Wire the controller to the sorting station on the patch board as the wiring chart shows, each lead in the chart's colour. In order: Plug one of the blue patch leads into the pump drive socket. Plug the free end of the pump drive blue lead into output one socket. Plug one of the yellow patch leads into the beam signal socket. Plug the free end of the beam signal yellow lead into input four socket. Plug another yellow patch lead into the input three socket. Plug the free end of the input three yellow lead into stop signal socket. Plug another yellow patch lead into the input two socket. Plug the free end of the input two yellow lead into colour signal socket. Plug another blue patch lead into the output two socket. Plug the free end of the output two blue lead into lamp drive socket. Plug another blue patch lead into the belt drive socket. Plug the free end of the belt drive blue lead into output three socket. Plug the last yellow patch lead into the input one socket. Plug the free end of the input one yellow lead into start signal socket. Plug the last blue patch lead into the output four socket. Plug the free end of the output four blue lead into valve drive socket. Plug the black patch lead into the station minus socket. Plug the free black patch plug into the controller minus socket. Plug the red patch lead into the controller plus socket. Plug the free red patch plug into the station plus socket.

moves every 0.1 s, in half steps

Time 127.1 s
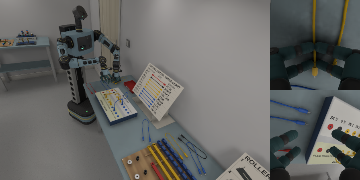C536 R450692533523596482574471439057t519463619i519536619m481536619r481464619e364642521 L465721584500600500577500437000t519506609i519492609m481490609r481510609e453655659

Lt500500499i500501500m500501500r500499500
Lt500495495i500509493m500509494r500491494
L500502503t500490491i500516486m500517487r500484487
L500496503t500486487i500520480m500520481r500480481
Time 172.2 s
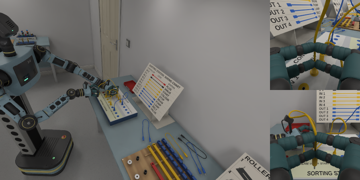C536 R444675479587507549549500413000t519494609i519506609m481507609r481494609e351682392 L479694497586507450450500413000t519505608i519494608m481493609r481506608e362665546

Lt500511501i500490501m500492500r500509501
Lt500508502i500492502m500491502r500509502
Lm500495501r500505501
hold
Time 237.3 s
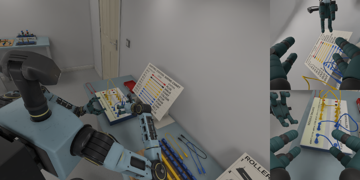C536 R493666425447554565577498564056t519464619i519536619m481536619r481464619e534663318 L453677435585450487546585476076t519546631i519454631m481454631r481546631e353651427

R460492498486506489500 L485498516590510480500e550490514
R460492498486506489500 L485496516591510479500e548488513
R459492497487508490500 L483496515590510478500e547486511
R460492498488510489500 L483496515590510478500
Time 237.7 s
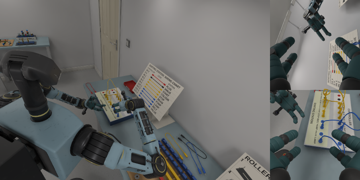C536 R486665425453563562579499561056t519464619i519536619m481536619r481464619e534662324 L450677437577457454557580520076t519546631i519454631m481454631r481546631e361649429

R460492498490512490500 L482496513590510478500
R459490500491512492500 L483494512591512476500
R459490503490512493500 L483494512591514476500
R459490505491514495500 L485494510590514475500
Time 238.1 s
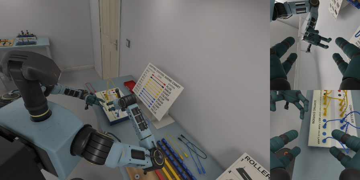C536 R479664425461569561583498555056t519464619i519536619m481536619r481464619e533662332 L447677439568479430569549553076t519546631i519454631m481454631r481546631e366644431

R461490507491514495500 L483494512588514476500e513446515
R462490508493516496500 L485494510588516476500e502440513
R462488508494516497500 L483494509590518478500
R465488511494516497500 L483494509590520475500
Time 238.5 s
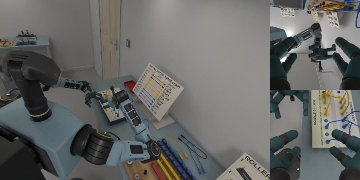C536 R473663427469573561588498547056t519464619i519536619m481536619r481464619e529662342 L444677441561511421579505561076t519546631i519454631m481454631r481546631e366634434

R465488514496516499500 L482492508590522475500t500496497i500505495m500505495r500496496
R466488515496518499500 L480492509588522476500t500488487i500514484m500515484r500487485
R469488515496518499500 L482492508589524479500t500484482i500516482m500517482r500485483e456434494
R474488516499516499500 L482494508589524479500t500487484i500513485m500513485r500486484e456434491
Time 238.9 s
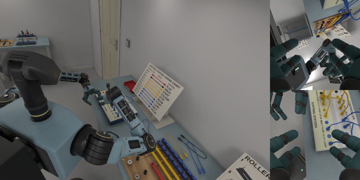C536 R467661430477575561593499537056t519464619i519536619m481536619r481464619e524662351 L440677443555545429583464541053t519535621i519466620m481466620r481535622e358623434

R476490516499514499500 L482494508590526480500t500491489i500509489m500508489r500490488
R479490516499512501500 L480494506589528482500t500492494i500509494m500508494r500491493
R481490515499512501500 L480494506589530485500t500491497i500508496m500508496r500492496
R482490513499512501500 L480494506589530485500t500499499i500502499m500503499r500498499
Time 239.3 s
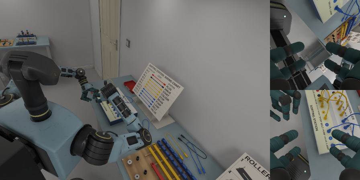C536 R463659433481576562596499530056t519464619i519536619m481536619r481464619e520661358 L437677446551572453581442500030t519523610i519476610m481476610r481524610e348613430

R485490513500510500500 L480496506587532486500t500492496i500511494m500511494r500489494
R486490512500508500500 L479496505587532489500t500497498i500505497m500505497r500495497
R488492513500508500500 L478498506587532492500t500492495i500512493m500511493r500488493e444492472
R490494510 L476498508588532495500t500499500i500502500m500502500r500498500e444504472
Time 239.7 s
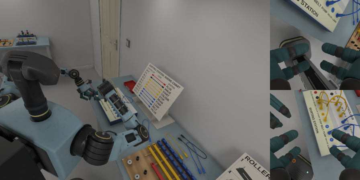C536 R461658436485577563597499524056t519464619i519536619m481536619r481464619e517660362 L433677448551585486573449454017t519517607i519484606m481484606r481516606e338608425

R492494509500506500500 L475498509588534495500t500502502i500497503m500497503r500503503e444520472
R495496506 L475498509585532498500e444532472
R493496504 L476500511581530499500t500502502e451536473
R494496503500502500500 L479500511567524502500e463530478
